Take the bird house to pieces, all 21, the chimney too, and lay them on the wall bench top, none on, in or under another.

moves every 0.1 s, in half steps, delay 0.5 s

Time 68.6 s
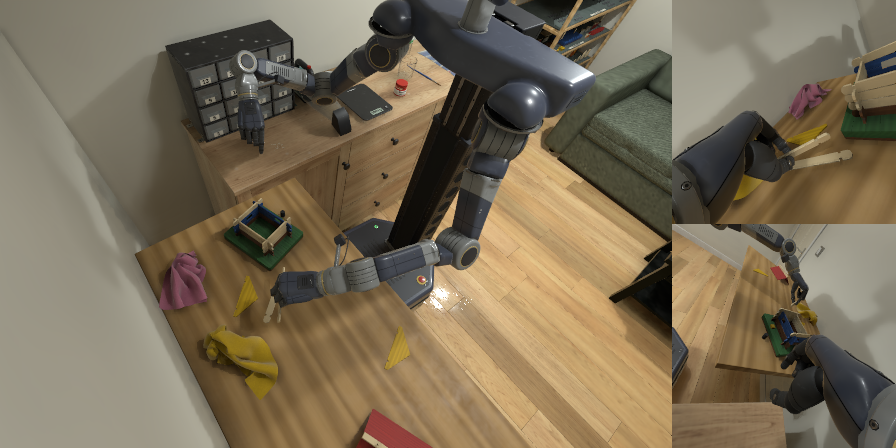C555 R452694459504599485522484404021t515522624i515572626m506543574r490540566l479539560e502681521 L478711339457590505590542507000t515464624i517448625m507456571r491459563l479461556e593690367

L502498501
hold
Lt500498500i500502500
Lt500499500i500501500
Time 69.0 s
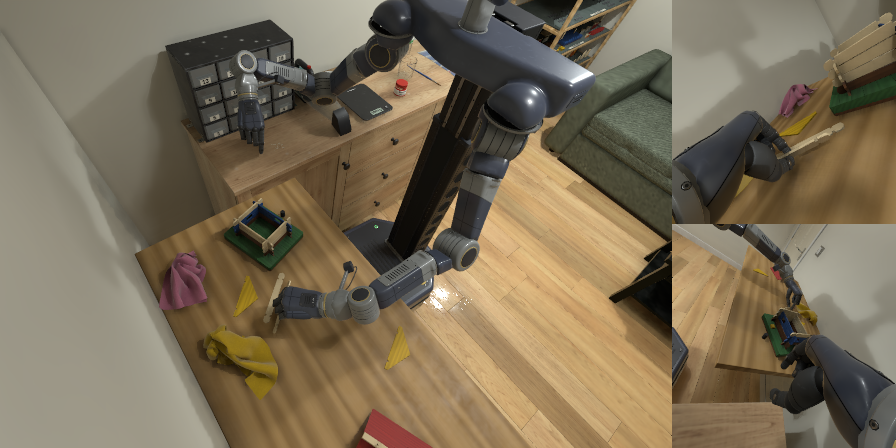C555 R452694459504599485522484404021t515522624i515572626m506543574r490540566l479539560e502681521 L479721337451587510586550491000t515464624i517448625m507456571r491459563l479461556e592689366

L504498502t500501500i500499500
Lt500502500i500498500
Lt500503499i499494500
Lt500504499i499493500
Lt500511500i498483500m500500502r500500501l500500501
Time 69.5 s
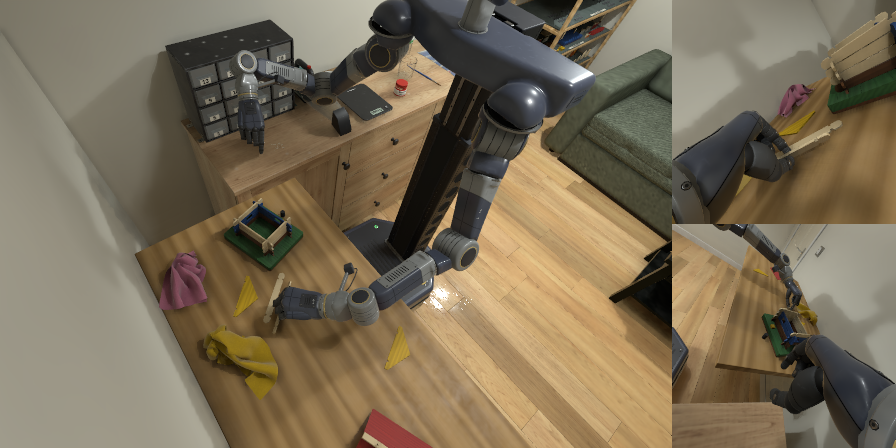C555 R452694459504599485522484404021t515522624i515572626m506543574r490540566l479539560e502681521 L479721337451587510586550490000t515464624i516448626m507456571r491459563l479461556e591689366

Lt500508500i498483500r500500502l500500502
Lt500504501i499489500
Lt500503501m499500502r499500502l500500502
hold
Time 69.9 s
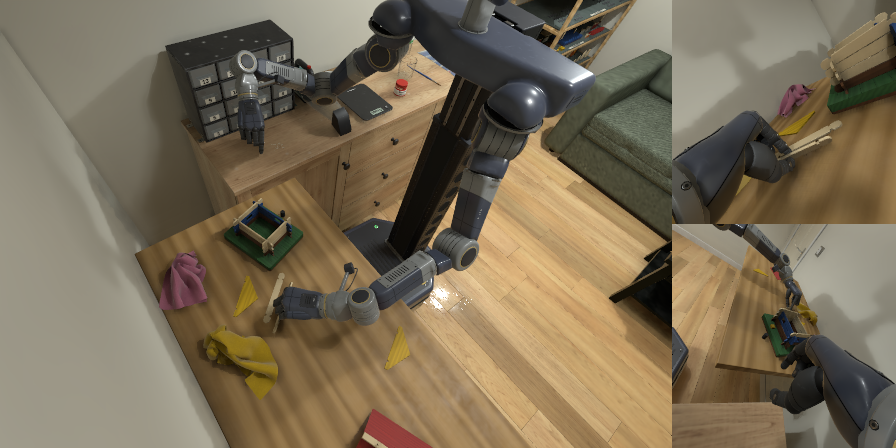C555 R452694459504599485522484404021t515522624i515572626m506543574r490540566l479539560e502681521 L479721337451587510586550490000t515467624i517449625m507456571r491459563l479461556e592689366

L504500500t500504501
L507498499
L512496499
L514492498t500504501
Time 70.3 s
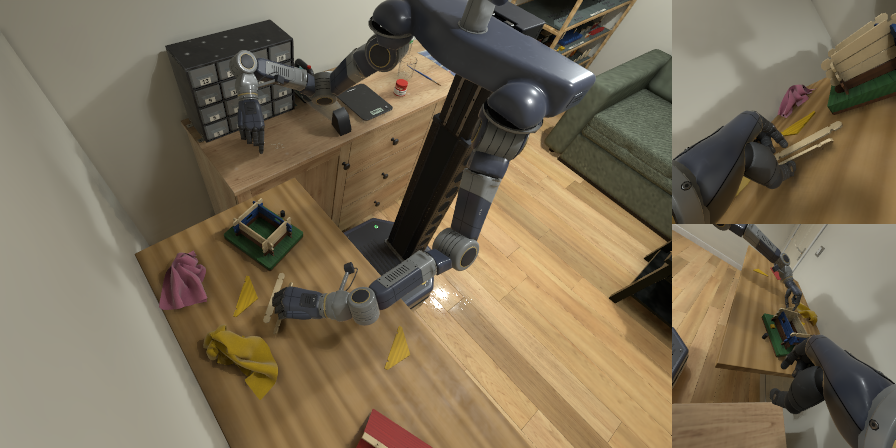C555 R452694459504599485522484404021t515522624i515572626m506543574r490540566l479539560e502681521 L479721337451587510586550490013t515472623i515432626m507456573r491459564l479461558e591689366

L516486499e513500496
L515476501500502500500t500499500
L508464506497508494500
L497452519492514485500
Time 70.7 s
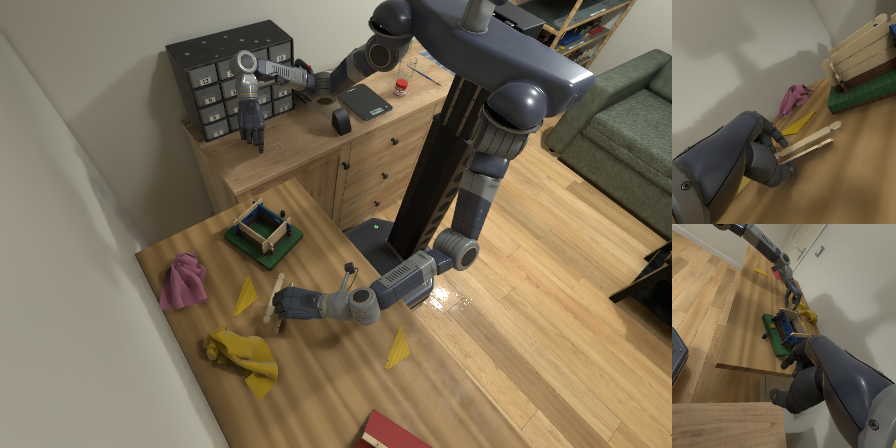C555 R452694459504599485522484404021t515522624i515572626m506543574r490540566l479539560e502681521 L479721337451587510586550490014t515473624i515432626m506456574r490459566l479461559e592689366

L490438536491516479500
L487430554491516479500
L483436572492516480500
L478448586492516480500e461462466
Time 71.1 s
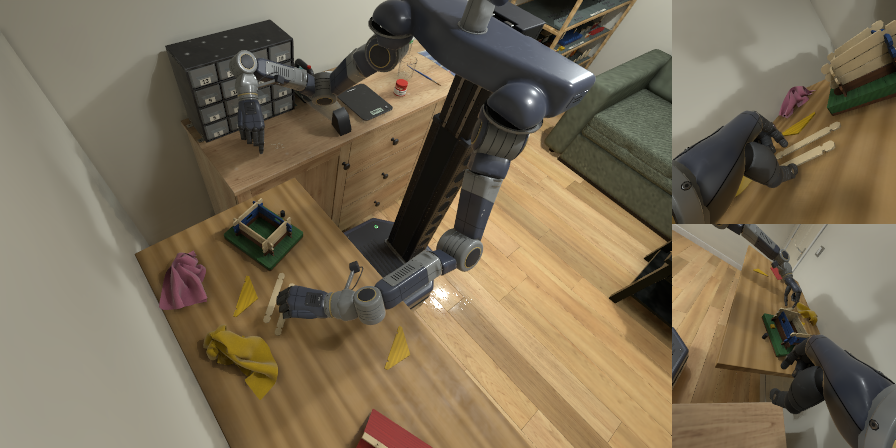C555 R452694459504599485522484404021t515522624i515572626m506543574r490540566l479539560e502681521 L482718336451587510586550489017t515476625i515432626m506456574r490459566l479461559e595690366

L478462594492518480500
L476472598492518480500
L476480598492516480500
L479486593492516480500
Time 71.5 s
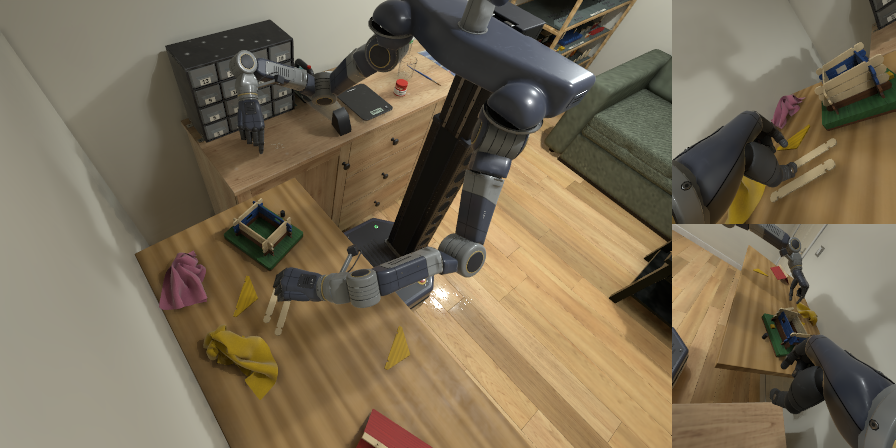C555 R452694459504599485522484404021t515522624i515572626m506543574r490540566l479539560e502681521 L481706344465593509590536477015t515475625i515432626m506456574r490459566l479461559e592684358

L481494580492516480500
L485500564491516482500
L491506543493512487500e459472506
L497510523497506494500
